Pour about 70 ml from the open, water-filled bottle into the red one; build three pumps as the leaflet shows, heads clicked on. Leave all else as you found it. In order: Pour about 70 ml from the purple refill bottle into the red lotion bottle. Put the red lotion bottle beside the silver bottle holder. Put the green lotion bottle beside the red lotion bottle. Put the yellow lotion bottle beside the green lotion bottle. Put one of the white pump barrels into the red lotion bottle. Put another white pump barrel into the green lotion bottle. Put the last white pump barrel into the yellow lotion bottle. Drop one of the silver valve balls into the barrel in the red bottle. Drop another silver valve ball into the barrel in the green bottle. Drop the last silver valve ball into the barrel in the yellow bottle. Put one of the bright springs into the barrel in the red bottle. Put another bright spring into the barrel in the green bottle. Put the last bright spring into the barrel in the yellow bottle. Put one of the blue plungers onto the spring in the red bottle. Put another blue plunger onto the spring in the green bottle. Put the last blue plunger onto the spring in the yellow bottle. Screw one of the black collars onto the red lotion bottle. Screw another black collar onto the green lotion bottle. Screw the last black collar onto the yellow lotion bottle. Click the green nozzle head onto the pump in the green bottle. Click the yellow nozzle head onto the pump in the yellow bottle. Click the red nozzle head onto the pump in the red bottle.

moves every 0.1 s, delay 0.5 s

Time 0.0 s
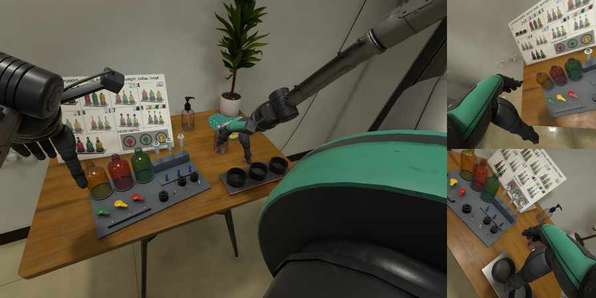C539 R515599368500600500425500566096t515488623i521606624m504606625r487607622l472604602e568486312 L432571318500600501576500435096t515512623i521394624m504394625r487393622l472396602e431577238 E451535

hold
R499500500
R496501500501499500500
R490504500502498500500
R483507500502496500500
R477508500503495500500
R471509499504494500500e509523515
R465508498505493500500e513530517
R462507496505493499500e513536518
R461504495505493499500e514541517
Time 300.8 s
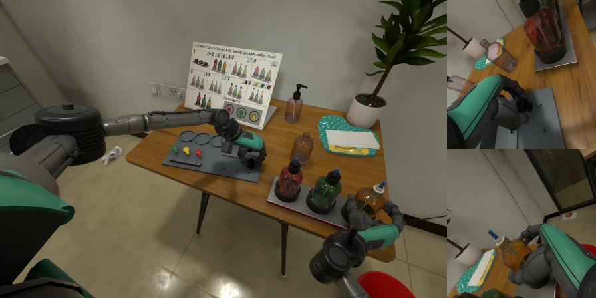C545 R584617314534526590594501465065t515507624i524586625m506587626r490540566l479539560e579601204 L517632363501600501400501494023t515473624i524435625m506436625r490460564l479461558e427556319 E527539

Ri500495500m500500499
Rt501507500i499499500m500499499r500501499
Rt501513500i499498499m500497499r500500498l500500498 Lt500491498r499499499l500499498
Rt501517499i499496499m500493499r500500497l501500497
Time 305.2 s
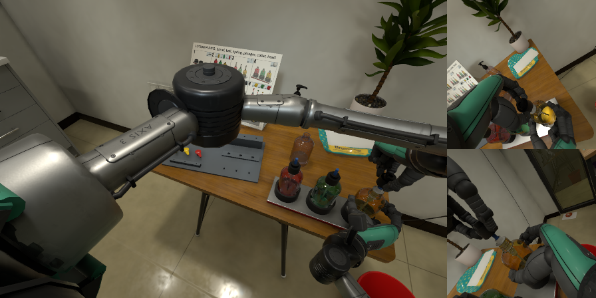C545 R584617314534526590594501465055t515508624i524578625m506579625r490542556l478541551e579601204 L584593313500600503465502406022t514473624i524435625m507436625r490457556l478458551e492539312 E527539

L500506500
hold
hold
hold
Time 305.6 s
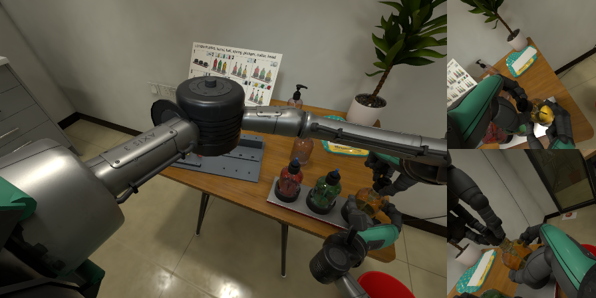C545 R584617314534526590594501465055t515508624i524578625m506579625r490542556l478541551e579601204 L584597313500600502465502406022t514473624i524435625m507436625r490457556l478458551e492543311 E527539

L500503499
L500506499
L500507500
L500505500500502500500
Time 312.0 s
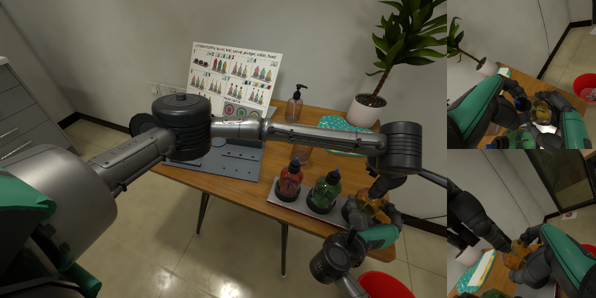C545 R584617314534526590594501465055t515508624i524577626m506578625r490543556l478541551e579601204 L584602313500600502419501442023t516472624i524434625m507435625r490459563l479461558e479552317 E527539

L500499501499540499500r499499497l500500498
L500499500499533500500
L500499500500521500500
L500499500500509500500t498490497r500499499l500499499
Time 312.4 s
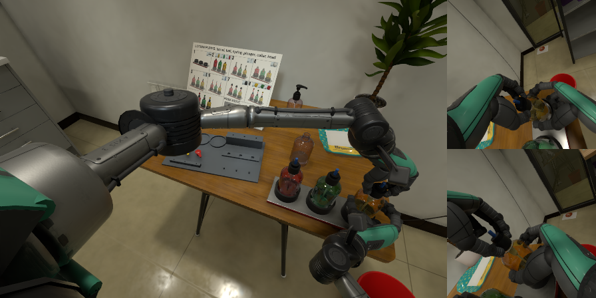C545 R584617314534526590594501465055t514508624i524577626m506578625r490543556l478541551e579601204 L583603314502600502401501515022t516472624i523433625m506435625r491460560l479460554e474551319 E527539

hold
hold
Lt499494498i500504499m500505498
Lt500498500i500501500m500501500
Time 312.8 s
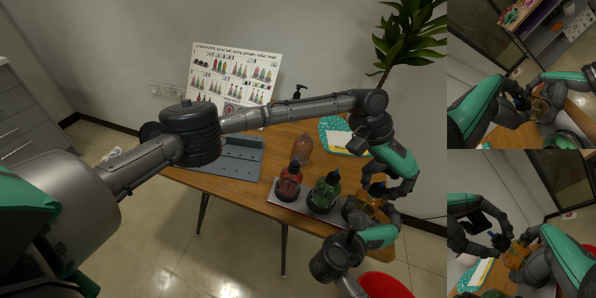C545 R584617314534526590594501465055t514508624i524577626m506578625r490543556l478541551e579601204 L583603314502600500422502562022t516472624i523433625m505435625r490459557l479460552e483554314 E527539

Lt500501500i500499500m500499500
Lt500501500i500498500m500499500
L500499500t500502500i500498500m500498500
L500499500t500503500i500498500m500498500
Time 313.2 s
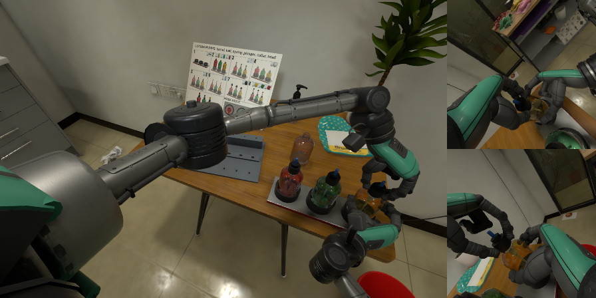C545 R584617314534526590594501465055t514508624i524577626m506578625r490543556l478541551e579601204 L583603314503600500424502565022t515471624i523433625m505435625r490458556l478459551e485554313 E527539

Lt500507500i500494500m500493499r500501502l500501502
Lr500503503l501502503
Li500497500m501496500r500501506l500501505
Li500501500r500500504
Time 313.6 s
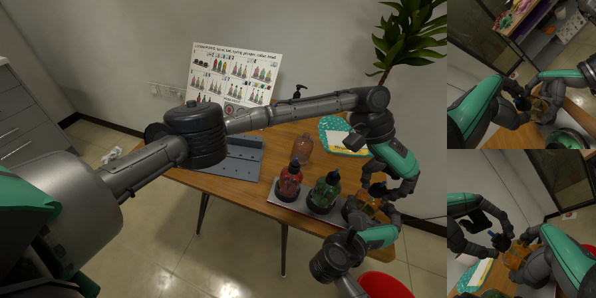C545 R584617314534526590594501465055t514508624i524577626m506578625r490543556l478541551e579601204 L583603314503600500424502565026t515473624i524431625m505433626r490458556l478459551e485554313 E527539

Lr500500503l500500502
Li500501500r500500502l500500502
L500500499500497500500r500500502e497497503
L500500499500488500500r500500502e488497508
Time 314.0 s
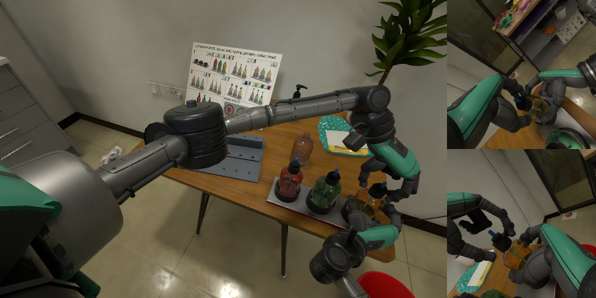C545 R584617314534526590594501465055t515508624i524577626m506578625r490543556l478541551e579601204 L583603314502600500424502565037t515479624i524426625m506427625r490460558l478460553e485553313 E527539

L499500500500476500500r500500502l501500502
L498501500500466500500r500500502
L499500499500460500500
L500500498499458500500e484498507
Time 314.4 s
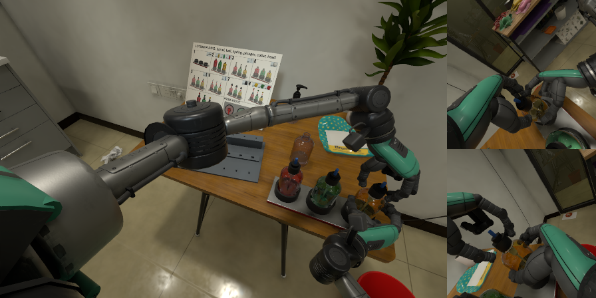C545 R584617314534526590594501465055t515508624i524577626m506578625r490543556l478541551e579601204 L584603314502600500424502565039t515480624i524426625m506426626r490460563l478461557e485553313 E527539

L500500497499457500500e492511500
L500501498500454500500
L501500499501450500500
L501500499501447501500
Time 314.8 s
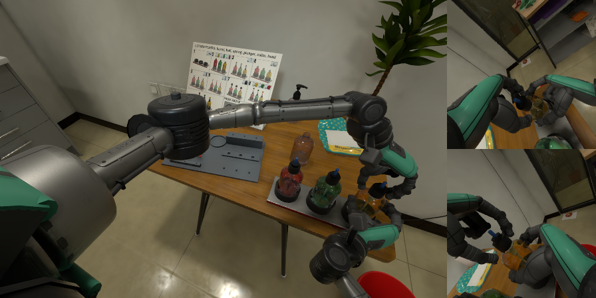C545 R584617314534526590594501465055t515508624i524577626m506578625r490543556l478541551e579601204 L583603314502600501405502532039t515480624i524426625m507426626r490460566l479461559e478552317 E527539

L502500499501446501500
L502499499501450500500t500496500i500505500m500505500
L501499499501459501500m500506500e532498481
L499500500501472501500t500496500i500505500m500506500
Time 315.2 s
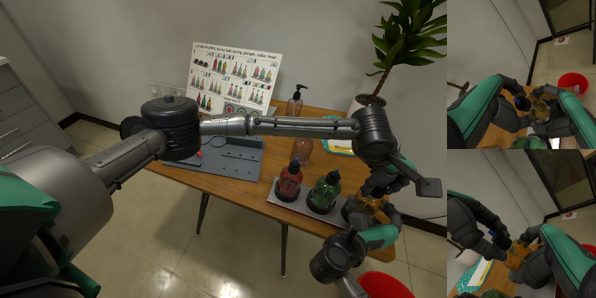C545 R584617314534526590594501465055t515508624i524577626m506578625r490543556l478541551e579601204 L583603314502600501405502470039t515480624i524426625m507426626r490460566l479461560e474554318 E527539

L499500500501486501500t500496500i500505500m500506500
Li500505500m500506500
Lt500496500i500505500m500506500
Lt500499500i500501500m500502499
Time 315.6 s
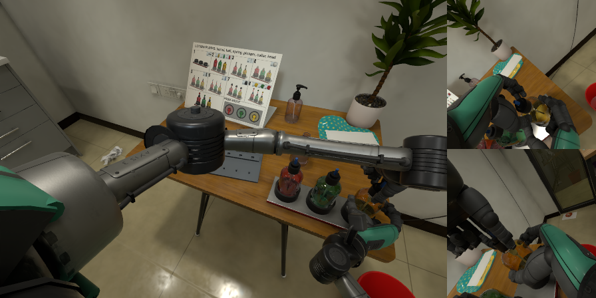C545 R584617314534526590594501465055t515508624i524577626m506578625r490543556l478541551e579601204 L584602313501600502448502414034t515478624i524429625m507429626r490460566l479461560e484556313 E527539

Lt500494499i499503499m500503498r500500499l500500499
L500500499499504500500t501489497i499505498m499505497r500500497l500500497
L500500500499514500500t501487496i499506498m499506497
L499500500499526500500t501488497r500500497l501500497e480496515
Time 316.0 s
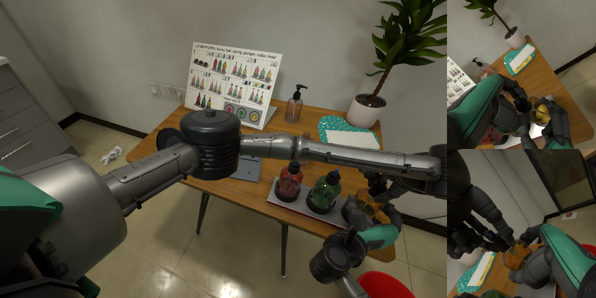C545 R584617314534526590594501465055t515508624i524577626m506578625r490543556l478541551e579601204 L584602314500600503465503406025t515475624i524434626m507435626r490460566l479461560e490555309 E527539

L498500501500540500500t500488497i499507498m500507498r500500497l501499498
L498500501500549500500r500500497l501499498
L498500501499553500500r500500497l500500498e469496516
L499500501499552499500
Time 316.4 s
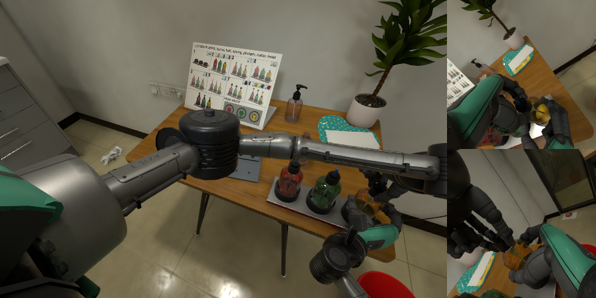C545 R584617314534526590594501465055t515508624i524577626m506578625r490543556l478541551e579601204 L584603313500600503463502407023t515474624i524435625m506436625r490460565l479461558e490555309 E527539

L499500501499549499500m500506498r500499497l500500498
L499500502499546499500
L500499502499545499500e507499498
L500499502499545500500t499488497r499499499l500499499
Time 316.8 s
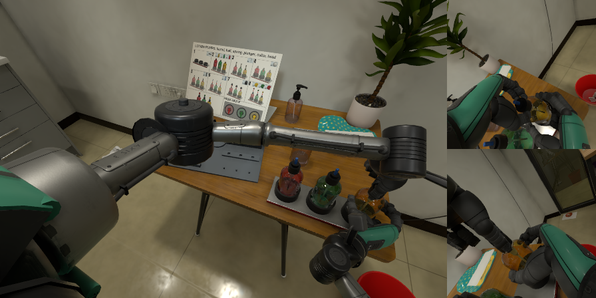C545 R584617314534526590594501465055t514508624i524577626m506578625r490543556l478541551e579601204 L584603313500600503416502445022t516473624i524435625m506437625r490460561l479460555e480554316 E527539

L500499502499541500500
L500499501499534499500
L500499500500524500500r500499499l500499499
L499499500500512500500
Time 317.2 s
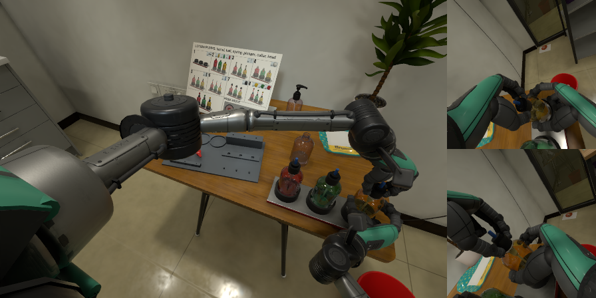C545 R584617314534526590594501465055t514508624i524577626m506578625r490543556l478541551e579601204 L583603314502600501401502511022t516473624i524435625m506437625r491459558l479460553e474553319 E527539

hold
hold
hold
Lt500494499i500504499m500504499
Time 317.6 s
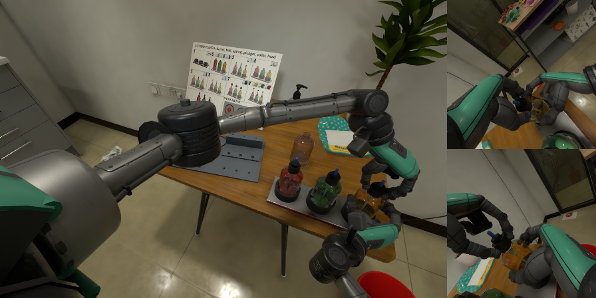C545 R584617314534526590594501465055t514508624i524577626m506578625r490543556l478541551e578601204 L584603314503600500420503560022t516473624i524435625m506436626r490459557l478459552e482554315 E527539

Lt500499500i500501500m500501500
Lt500501500i500499500m500499500
Lt500502500i500498500m500498500
Lt500502500i500498500m500498500
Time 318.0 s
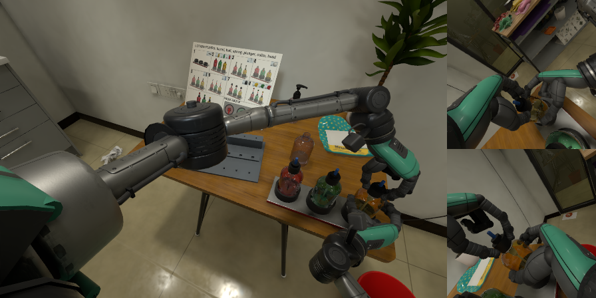C545 R584617314534526590594501465055t514508624i524577626m506578625r490543556l478541551e579601204 L584603314503600499424503565022t515473624i524435625m506436626r490458556l478458551e485554313 E527539

Lt500503500i500498500m500498500
Lt500506500i499494500m500492499r500500503l501502502
L500499500t500504500i499494499m500491498r500501504l501502503
Lm500494499r500503505l500502506
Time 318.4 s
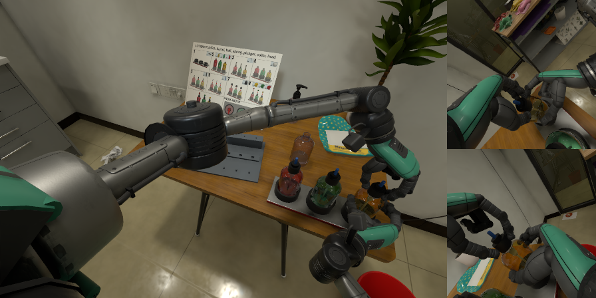C545 R584617314534526590594501465055t514508624i524577626m506578625r490543556l478541551e579601204 L583603314503600499424502565025t516474624i524433626m506434626r490458556l478458551e485554313 E527539

Li500499500m500499500r500501505
Lt500501500r500500504
Lr500499503l501500502
L500500500500494500500m500501500r500500502
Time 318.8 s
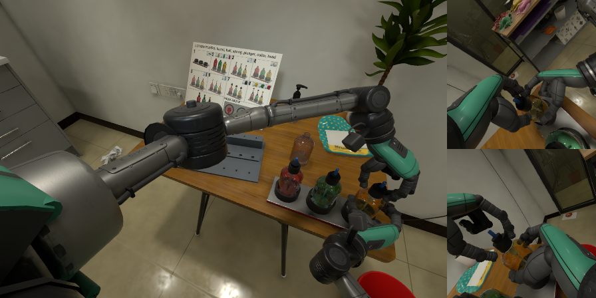C545 R584617314534526590594501465055t515508624i524577626m506578625r490543556l478541551e579601204 L583603314503600500424502565035t515478624i524428626m506428626r490458558l479459552e485554313 E527539

L500500499500484500500r500500502l501500502
L499501499500472500500l500500501e477497513
L499501499500463500500
L499500499500458500500
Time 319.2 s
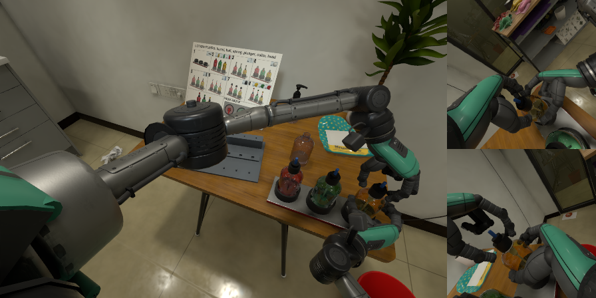C545 R584617314534526590594501465055t515508624i524577626m506578625r490543556l478541551e579601204 L583603314503600500424502565039t515480624i524425625m506425625r490460563l478461557e485554313 E527539

L499501498499455500500e486505505
L500500498500454500500
L501500498500451500500
L501499499501448500500
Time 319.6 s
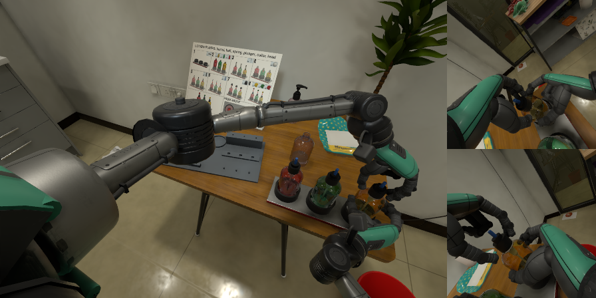C545 R584617314534526590594501465055t514508624i524577626m506578625r490543556l478541551e579601204 L583603314502600501409502541039t515480624i524426625m506426625r490460566l479461559e480554316 E527539

L501500499500446501500
L501500499501446501500t500499500i500502500m500501500
L501500499501454501500t500496500i500505500m500505500
L501500499501465501500i500505500e529498482
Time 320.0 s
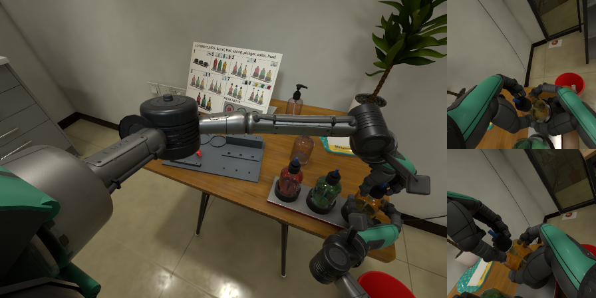C545 R584617314534526590594501465055t515508624i524577626m506578625r490543556l478541551e579601204 L583603314502600502402502479039t515480624i524426625m506426625r490460566l479461559e473553319 E527539

L500500500501480501500t500496500i500505500m500505500
L499499500500492501500t499496500i500505500m500505500
L499500500500498501500i500505500m500505500
Lt500496500i500505500m500505500
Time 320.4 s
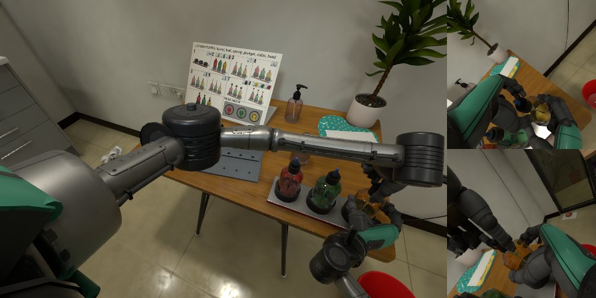C545 R584617314534526590594501465055t515508624i524577626m506578625r490543556l478541551e579601204 L584603313501600502443502418038t515480624i524427625m506427625r490460566l479461559e483555314 E527539

Lt500501500i500501500m500505500
L500500500500501500500t500497499i500502499m500501499
L499500500500509500500t501491498i499504498m500502498r500500498l500500498
L499500500499519500500t501486497i499506498m500504498r500500497l501500497
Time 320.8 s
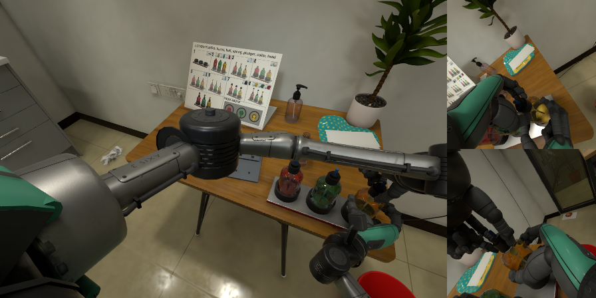C545 R584617314534526590594501465055t515508624i524577626m506578625r490543556l478541551e579601204 L584603313500600502465502406026t515475624i524433626m506434625r490460566l479461559e490555309 E527539

L499500500499533500500r500500497e474496518
L499500500499545500500i499507498m500505498r500500497l501499497
L498500501499552500500r500500497
L498500501499554499500t500489497r500500497l500500498e471496514
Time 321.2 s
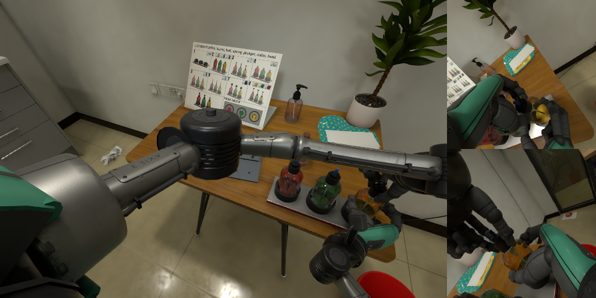C545 R584617314534526590594501465055t515508624i524577626m506578625r490543556l478541551e579601204 L584603313500600503463502407024t515475624i524435625m506436625r490460566l479461559e491555309 E527539

L499500501499551499500r500500497l500500498
L499499502499547499500
L500499502499545499500r500499497l500499498
L500499502499545499500
